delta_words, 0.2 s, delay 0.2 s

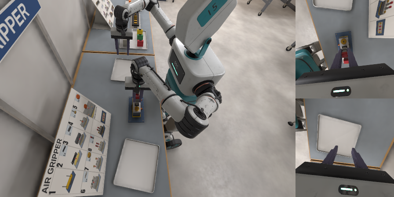R -104 646 805, 0 100 0, -100 0 -5, 58. L 10 668 439, -1 100 0, -100 -1 -5, 21. Base. Camera 1676, 9 83 56, 99 -10 0

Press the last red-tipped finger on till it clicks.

R right 0 L down 14 close 21 B500500500
